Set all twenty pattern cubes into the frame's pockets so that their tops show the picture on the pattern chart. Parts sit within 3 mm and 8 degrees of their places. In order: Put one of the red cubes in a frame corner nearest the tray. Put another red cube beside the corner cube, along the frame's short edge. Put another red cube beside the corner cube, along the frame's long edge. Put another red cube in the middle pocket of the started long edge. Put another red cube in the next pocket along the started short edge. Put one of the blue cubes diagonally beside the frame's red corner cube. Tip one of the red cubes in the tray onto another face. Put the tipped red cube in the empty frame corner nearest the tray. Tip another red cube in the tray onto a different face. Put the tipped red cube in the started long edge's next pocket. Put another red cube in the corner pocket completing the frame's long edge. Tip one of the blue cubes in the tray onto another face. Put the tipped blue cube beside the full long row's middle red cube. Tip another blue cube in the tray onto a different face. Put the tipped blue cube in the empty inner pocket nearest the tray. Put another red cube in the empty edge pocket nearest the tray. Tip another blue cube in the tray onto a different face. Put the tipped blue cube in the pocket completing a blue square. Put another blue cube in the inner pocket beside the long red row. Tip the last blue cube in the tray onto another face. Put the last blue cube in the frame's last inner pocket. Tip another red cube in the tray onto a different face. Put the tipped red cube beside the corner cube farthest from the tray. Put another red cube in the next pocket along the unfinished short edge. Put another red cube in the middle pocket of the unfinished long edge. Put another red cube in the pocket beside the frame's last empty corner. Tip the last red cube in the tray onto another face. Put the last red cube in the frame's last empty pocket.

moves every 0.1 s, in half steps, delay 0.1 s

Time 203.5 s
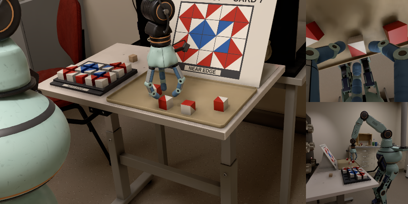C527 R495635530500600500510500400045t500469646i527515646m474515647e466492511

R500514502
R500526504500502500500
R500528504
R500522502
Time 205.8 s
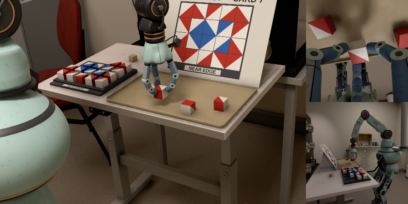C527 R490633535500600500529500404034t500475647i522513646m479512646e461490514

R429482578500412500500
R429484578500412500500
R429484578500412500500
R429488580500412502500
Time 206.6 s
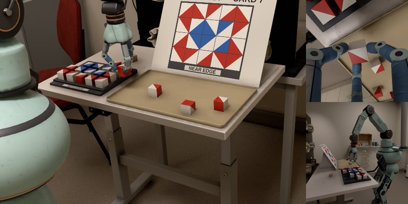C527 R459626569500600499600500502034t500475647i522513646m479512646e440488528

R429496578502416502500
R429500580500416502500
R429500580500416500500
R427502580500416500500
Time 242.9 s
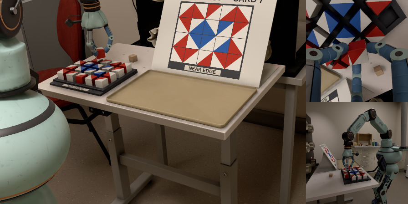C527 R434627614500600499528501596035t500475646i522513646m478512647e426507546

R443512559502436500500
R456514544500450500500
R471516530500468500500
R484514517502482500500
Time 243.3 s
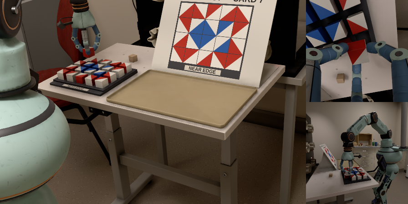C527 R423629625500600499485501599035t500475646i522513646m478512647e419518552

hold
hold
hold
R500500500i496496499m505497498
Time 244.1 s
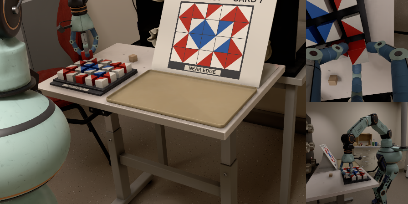C527 R421633626501600500480500598035t500475646i523512647m478512646e417522553

R500524500
R500518500
R500514500
R500512500
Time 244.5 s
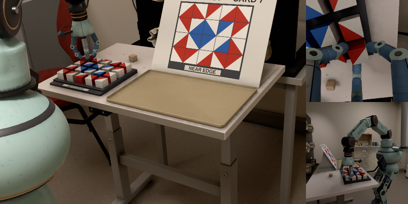C527 R421638626502600500479500598035t500474646i523512647m478512646e417525554

R500510500
R500506500
hold
hold
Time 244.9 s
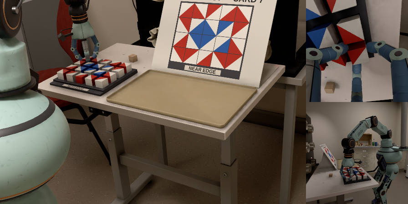C527 R421640626502600500479500598035t500474646i523512647m478512646e417527555

R500500502t500503499i496497498m503497499
R500500504t500501500i499499500m501499500
Rt500499500i501501500m499501500
Rt500497500i503502500m498502500
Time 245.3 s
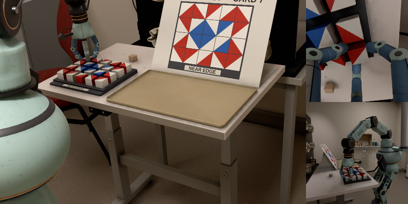C527 R421640627502600500479500598036t500474647i523513647m478512647e417527555

Rt500496500i504502500m497502500
Rt500497500
R500496500t500499500m498501500
R500476500
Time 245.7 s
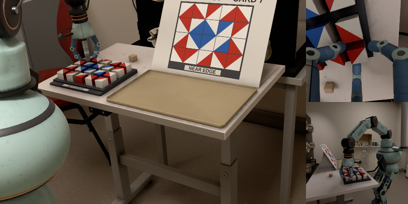C527 R421639627502600500479500598043t500470647i527515647m475514647e417528555

R500456496m499501500
R508450483
R519454466500498500500
R533454445500496500500i499500500
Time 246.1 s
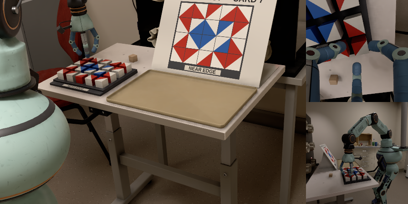C527 R422631625502600501479500598044t500470647i527515647m474515647e417520553

R543452423498494500500t500499500
R550450408
R555452398498496502500
R558456393
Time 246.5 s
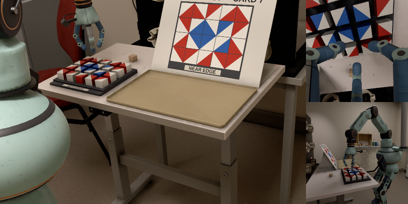C527 R432620608502600501476500597044t500469647i526515647m474515647e422502544

R558460395
R558466395
R558472395
R558476393498504502500
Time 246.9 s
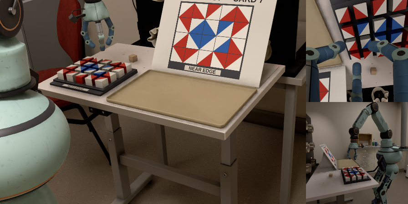C527 R444612585501600501475499597044t500469647i526515647m474515647e429485530

R557480397498506502500
R550488408
R543498423498504500500
R531506447498506500500
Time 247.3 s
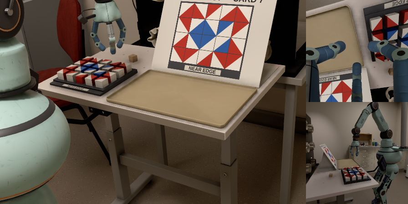C527 R456609564500600501478499597044t500469647i526515647m474515647e434476518

R519512466
R509510485
hold
hold
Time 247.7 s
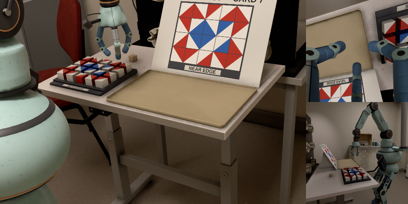C527 R460610557500600501480499598044t500469647i526515647m474515647e437475515

hold
hold
hold
hold
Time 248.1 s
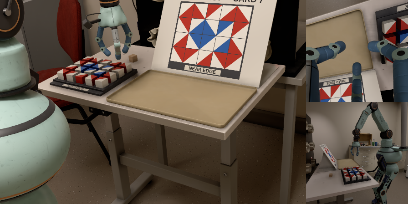C527 R459610557500600500480500598044t500469647i526515647m474515647e437475515

hold
hold
hold
hold
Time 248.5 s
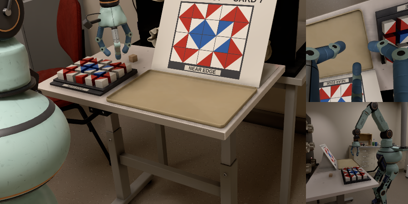C527 R459610557500600500480500598044t500469647i526515647m474515647e437475515

done
